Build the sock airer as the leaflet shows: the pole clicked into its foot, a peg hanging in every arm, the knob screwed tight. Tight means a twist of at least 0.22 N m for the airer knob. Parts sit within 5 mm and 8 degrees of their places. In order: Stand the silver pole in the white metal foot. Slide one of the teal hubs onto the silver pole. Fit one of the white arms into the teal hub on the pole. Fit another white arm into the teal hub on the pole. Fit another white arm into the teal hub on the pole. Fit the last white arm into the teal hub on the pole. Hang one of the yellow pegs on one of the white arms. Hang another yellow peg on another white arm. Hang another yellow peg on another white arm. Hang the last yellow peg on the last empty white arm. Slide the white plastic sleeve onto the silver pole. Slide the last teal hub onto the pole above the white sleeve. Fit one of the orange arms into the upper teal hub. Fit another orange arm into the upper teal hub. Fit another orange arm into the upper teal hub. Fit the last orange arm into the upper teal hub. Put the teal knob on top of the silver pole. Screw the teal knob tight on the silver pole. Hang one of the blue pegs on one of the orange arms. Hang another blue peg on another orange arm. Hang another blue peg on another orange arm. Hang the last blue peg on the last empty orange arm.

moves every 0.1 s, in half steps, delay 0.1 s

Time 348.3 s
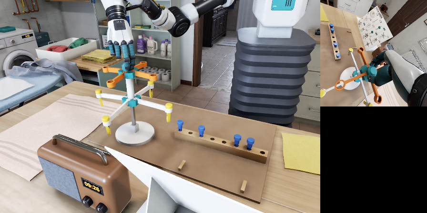C529 R470563442500600501510501401030t514523624i524566626m507568626r490540560l479540554e515546519

R503498503500598500500m499489496l500501498
R503498503500606500500r500501498l500501498
R503496503500612500500r500501498
R503496503502614501500
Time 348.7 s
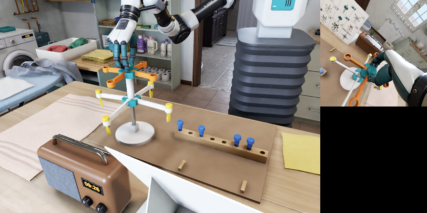C529 R470563442501600500441500419029t515523624i524567626m506569626r490541557l478541551e519556521

R505498504502612501500
R505498504502614501500t502516496i499490497r499502499
R505498504502616501500
R507498504504614499500
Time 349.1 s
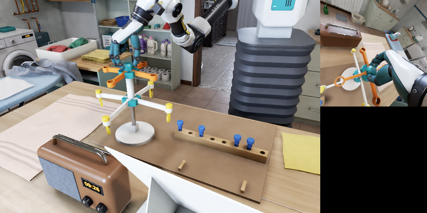C529 R469563442500600498401500486029t515523624i524567626m506568626r490543556l478541551e532559502

R507498504504610499500
R508498502504600499500
R510498503502590499500
R511496503502558499500
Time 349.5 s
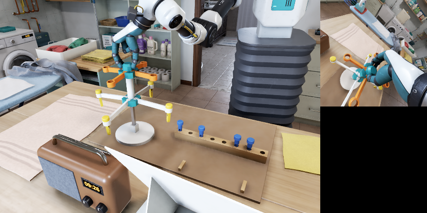C529 R469563442500600499416501554029t516523624i524567626m506568626r490543556l478541551e539546486

R511496503502524499500
hold
hold
R505496504500500500500
hold
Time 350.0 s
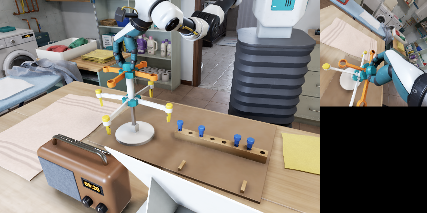C529 R469563442500600499423500563029t516523624i524567626m506568626r490543556l478541551e539543484

hold
hold
R503496503500500500500t499517496m500490497
hold
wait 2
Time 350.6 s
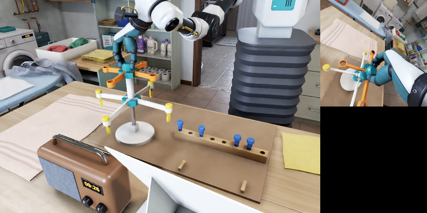C529 R469563442499600499423500564029t516523624i524566625m506568626r490543556l478541551e539543484

R503496503500500500500
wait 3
Rt500515497i499492498m500492497
R508496502t500506499i499497499m500497499
R512496502502498499500t500499500i500501500m500501500
R512496502503498497500t500497500i500503500m500503500
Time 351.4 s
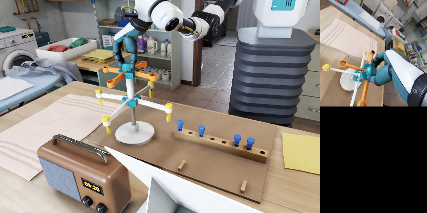C529 R469563442499600499423500563031t516522624i524568626m506569626r490543556l478541551e539543484

Rt499495500i500504500m500504500
Rt499490500i500511500m500511500r500498504l500500502
Rt499494500i499512500m500509500r500499504l500499503
Rt499497500i499509499m500505499r500498507l501498506
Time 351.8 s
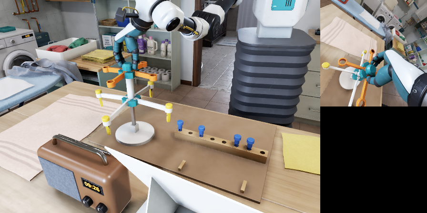C529 R470563442501600500422500563050t515514625i525578626m506579626r490542559l478541553e540543483

Rt500501500i499501500r500500504
Rr500500503l500500503
R501496502500498500500t500501500r500500502l500500502
R504496501500472500500r500500502
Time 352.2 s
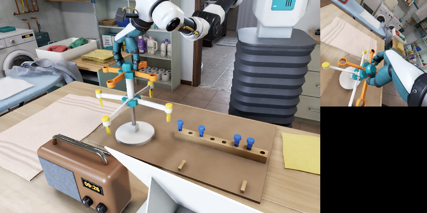C529 R470563442501600500422500563049t515515625i524579626m506579625r490541563l478540557e539543483

R504496501500440500500
R503498503500416500500r500500502l501500501
R501496504500402500500
R501496504500394500500r500499501
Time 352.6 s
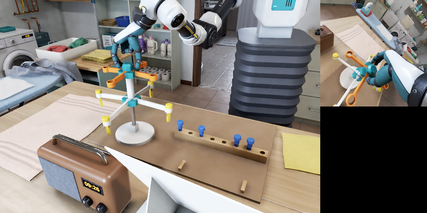C529 R470563442501600501401501515049t515515625i524579626m506579625r490541566l479539559e536555494

R503496503498388499500
R504496501498386499500
R504496501498386499500
R504496501498388499500
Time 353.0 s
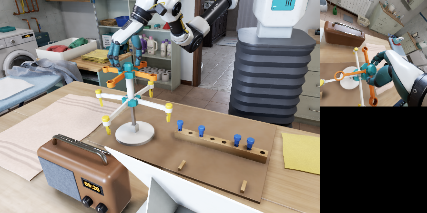C529 R470563442500600501420501439049t515515624i524579626m506579625r490540566l479539559e525559514

R504496501499386498500
R504494501499388498500
R502492501499396498500
R500492500499402498500
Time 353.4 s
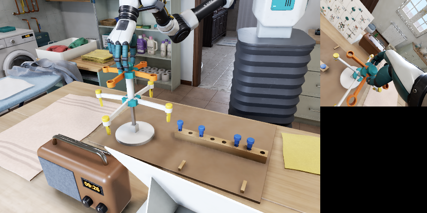C529 R470563443499600502487502401049t515515624i524579626m506579625r490540566l479539559e515550522

R500494500499414498500
R502496501498424499500
R504496501498430499500
R506496502498448499500
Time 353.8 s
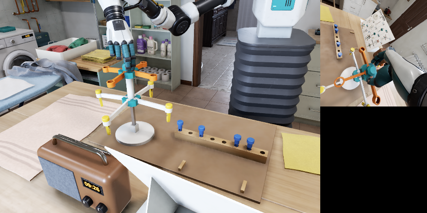C529 R469563442500600501542501409049t515515624i524579626m506579625r490540566l479539559e516539510

R506494502500474500500
hold
hold
hold
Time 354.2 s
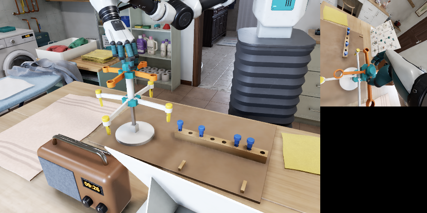C529 R470563442500600500552500415049t515515624i524579626m506579625r490540566l479539559e517535506

hold
Rt500501500i500498500m500499501
Rt500505500i500495500m500495501
Ri500495500m500495500
R505496504t500505500i500494500m500494500
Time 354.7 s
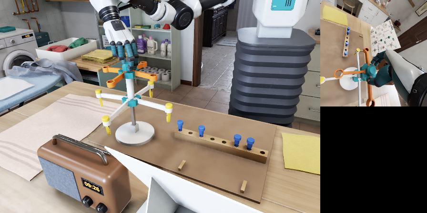C529 R470563442500600501552501415042t515518625i524575626m506575626r490540566l479539559e517535506

Rt500504500i500494500m500494500
Rt500504500i500494500m500495500
Rt500504500i500493500m500494500
Rt500499500i500493500m500499500
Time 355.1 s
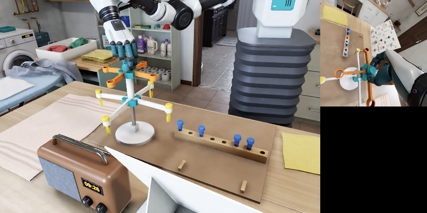C529 R470563442500600501552501414033t515521625i524569626m506570626r490540566l479539559e517535506

Rt500505499i500497499m500497499
Rt501513497i499495498m500495497r500500497l500500498
Rt501517496i499494497m500493497
R503498505500516500500t501513497i499495498m500495498r500500497l501500497
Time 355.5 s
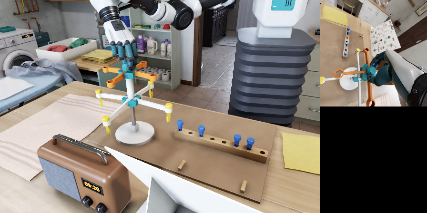C529 R470563442500600501552501414031t515522624i524568625m506569625r490540564l479540558e517535506

R503496503500544500500t501513497i499493498m500494498r500500497
R505496504499562502500m499493498l501501498
R505496504498572501500t501515497i499491498m499492498r500500497l500500498
R506496502498582499500t502517496i498490498m500491497l500500498
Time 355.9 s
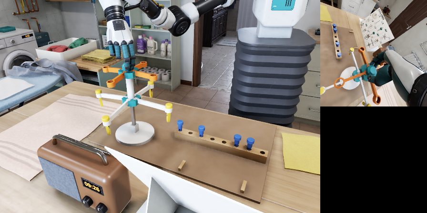C529 R470563442499600501516501401030t515523624i524568625m506569625r490540561l479540555e515546518

R506498502500594500500m500490497r500501497l500500498
R504498501500602500500l500501498
R504498501500610500500r500501498l500501498
R505498504500614500500
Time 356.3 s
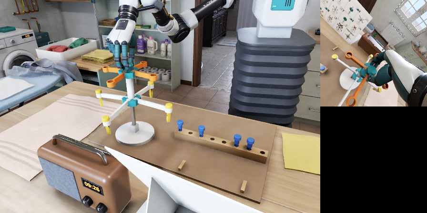C529 R470563442500600500449500414030t514524624i524568626m506569625r490541558l478541552e518555522

R505498504500614500500r500501498l500501499
R505498504502612501500
R505498504502614499500
R506498502502614499500
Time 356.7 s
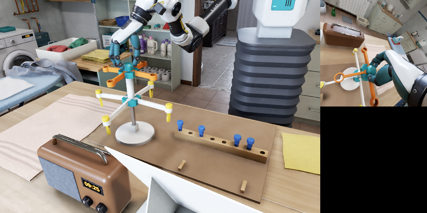C529 R469563442501600499403500477030t515524624i524568626m506569625r490542556l478542551e531559504

R506498502504612499500t502516496i499489497r500501499
R508498502504606499500
R508498502504596501500
R508496502502572501500
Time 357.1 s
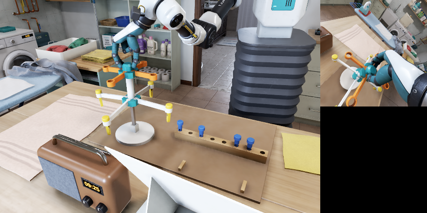C529 R469563442500600499413500549030t516524624i525568625m506569625r490543556l478542551e539548487

R508496502502538499500
hold
hold
hold
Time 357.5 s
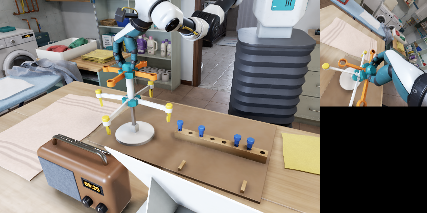C529 R469563442500600500422500563030t516523624i525568625m506568625r490543556l478542551e539543484

Rt500508499i499495499m500495499
Rt499500500i500499500m500500501
Rt500498500i500502500m500502500
Rt500496500i500504500m500504500
Rt500491500i500510500m500510499r500499502l500499501
Rt499493500i499511499m500509499r500497503l500498504
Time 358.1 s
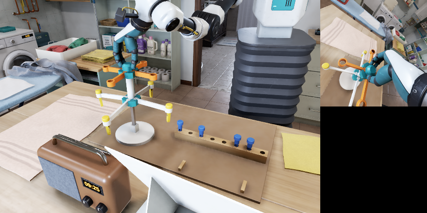C529 R470563442500600500422500563037t516520624i525572626m506572626r490543556l478542551e539543484

Rt499496500i499507499m500506499r500498506l500499503
Ri499501500m500501500r500499504l501499505
R501496502500482500500r500500503l501499504
R501496502500448500500r500500502l501499504
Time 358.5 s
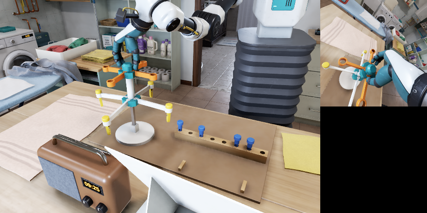C529 R470563442501600500422500562050t515515624i524580625m506579625r490540561l478540556e539544484

R503498505500422500500r500500502l500500502
R503496505500406500500r500500502l500500502
R503496503500394500500r500500502l500500501
R504494501498390499500r500500502
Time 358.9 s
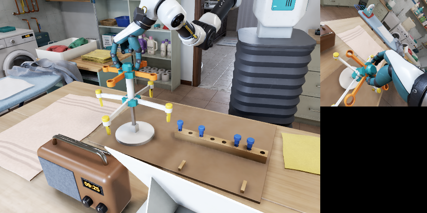C529 R470563442501600501401500510049t515515624i524579626m506579625r490540564l479539559e535557497

R504496501498388499500
R504496501498386499500
R504496501500388500500
R504494501498388499500
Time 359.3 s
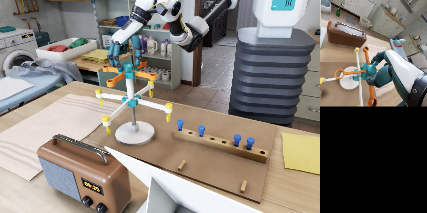C529 R470564442500600501423500436049t515515624i524579626m506579625r490540565l479539560e522558517

R504496501499388498500
R502496501499394498500
R500494500499400498500
R500494500499408498500
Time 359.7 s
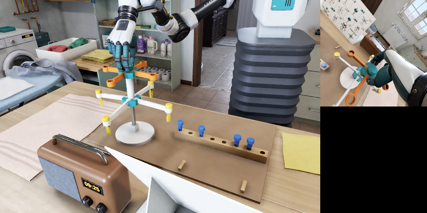C529 R470564442499600501490501400049t515515624i524579626m506579625r490540565l479539560e515548521

R502496501499422498500
R504496501498430499500
R506494502500442500500
R506494502500464500500
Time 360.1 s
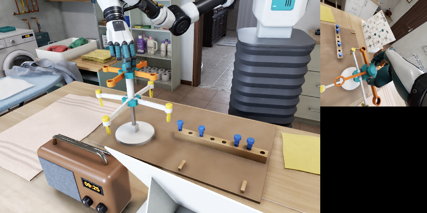C529 R470564442500600500544500410049t515515624i524579626m506579625r490540565l479539560e516537508

hold
hold
hold
hold
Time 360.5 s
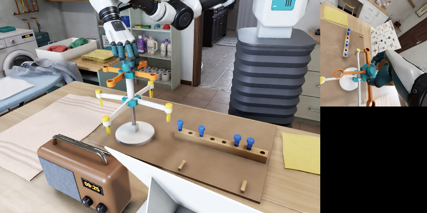C529 R470563442500600500553500415049t515515624i524579626m506579625r490540565l479539560e517535506

Rt500504500i500496500m500497500
Rt500505500i500495500m500495500
R505496504t500505500i500494500m500495500
Rt500504500i500494500m500495500
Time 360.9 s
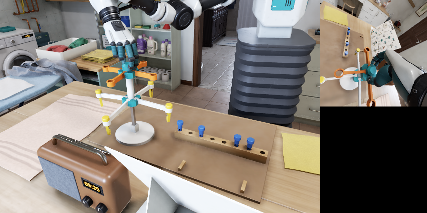C529 R470563442500600500552500415041t515519624i524574626m506575625r490540565l479539560e517535506

Rt500504500i500494500m500495500
R505496504t500504500i500494500m500495500
Rt500504500i500494500m500495500
Rt500499500i500494500m500495500
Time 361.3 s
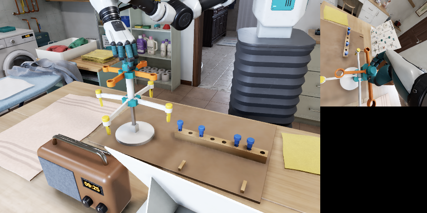C529 R470563442500600500552501415032t515521625i524568626m506569625r490540565l479539560e517536506

Rt500506499i499497499m500498499
Rt501513497i499495498m500496498r500501498l500500498
R503496503500502500500t502520495i499493497m500494497r500500497l501500497
R503496503500522500500
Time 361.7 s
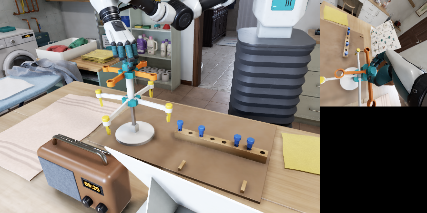C529 R470564442500600501552501415030t515523624i524567625m506569625r490541564l479539558e517536506

R503496503499548502500t501518496i499491498m500492498r500500497l501501497
R505496504499564502500r500500497
R505496504498574499500i498491498l500500498
R504496501498582499500m499491497r500500497l500500498
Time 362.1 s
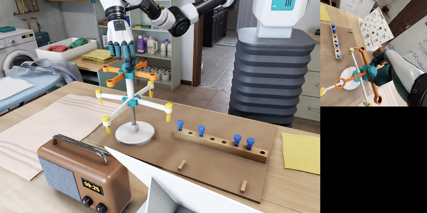C529 R470564442499600501514501401029t514524624i524567625m506569625r491540560l479540555e515546519

R504496501500584500500
R504496501500580500500t503516496r499501497l500501498
R504496501500572500500
R503496503500564500500
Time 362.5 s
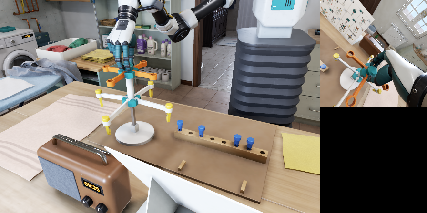C529 R470564442500600500459500409029t514524624i524567626m506569625r490541557l479541553e517554524

R503496503500560500500r500501499l500501498
R503496503500560500500
R503498503502560501500
R503498503502558501500t503516496r500501499
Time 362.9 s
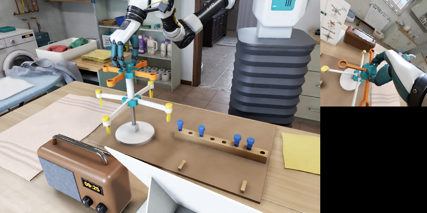C529 R470564442500600500425500434029t515524624i524567626m506569625r490542556l478541551e523559517

R503496503502558499500
R503496503501560498500
R505496504502560501500
R505496504502558501500
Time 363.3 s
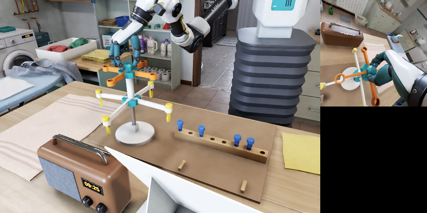C529 R470564442500600500404500471029t516524624i524567626m506569625r490542556l478542551e530560505

R505496504502558501500
R505496506502558501500
R505498504502560499500
R505498504501560498500t500516496i498489497
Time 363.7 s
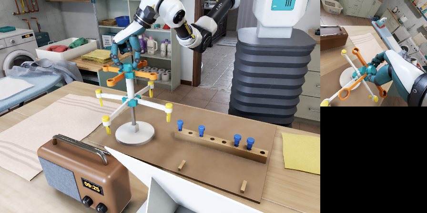C529 R469564442500600500401500512029t517524624i524568626m506569625r490542556l478542551e536556495

R507496504501560498500
R507496504500558500500
R507496504502558499500
R507496504502550499500
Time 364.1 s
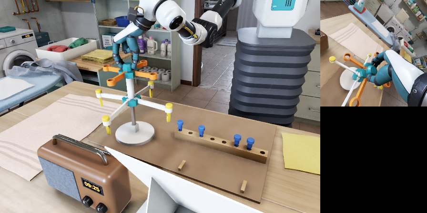C529 R469564442500600500414500551029t516524624i524567626m506569625r490542556l478542551e539548486

R507496504501530498500
hold
R507496504
Rt499516496m500491497
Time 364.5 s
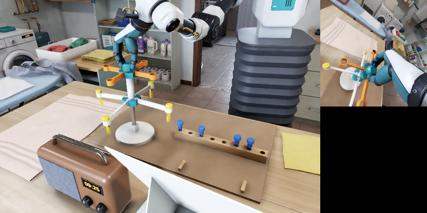C529 R469563442500600500422500563029t516524624i524567626m506569625r490542556l478542551e539544484

R505496504500500500500
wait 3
Rt499515497i499490498
Rt499507499i499495499m500496499
R508496502t500499500i500501500m500501500
R508496502501498496500t500498500i500503500m500503500
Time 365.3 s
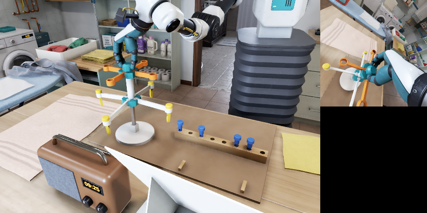C529 R469563442499600499422500563031t516523624i524568626m506570626r490542556l478542551e539544484

Rt500496500i500504500m500504500
R508498502501498498500t499491500i499511500m500509500r500499502l500499502
Rt499493500i499511499m500507500r500499504l500499503
Ri499507499r500497505l501498506
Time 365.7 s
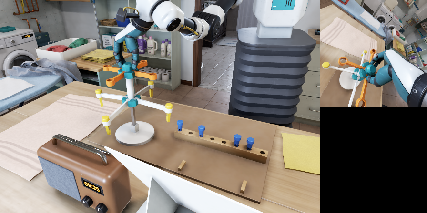C529 R470563442500600500422500562048t516516624i524579626m506578626r490542558l478541552e540544484

Ri500501500r500499506l500500504
Ri500498500l500500502
Rr500501503l500500502
R501496502500478500500r500500502
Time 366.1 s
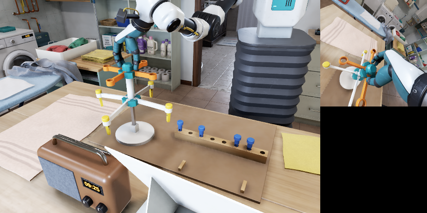C529 R470564442500600500422500562050t515514624i524579625m506579626r490540564l478540556e540543484

R502496501500444500500r500500502
R504496501500416500500l500500502
R503494503500402500500r500500501
R503494503500394500500
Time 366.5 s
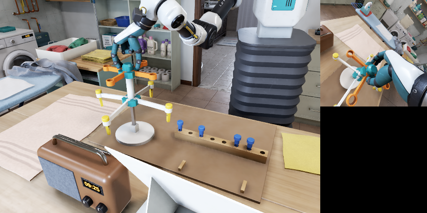C529 R470564442501600501401500515050t515514624i524579625m506579626r490540566l478540559e537555494

R503496503500390500500l501499501
R504496501498388499500
R504496501498388499500
R504494501498386499500
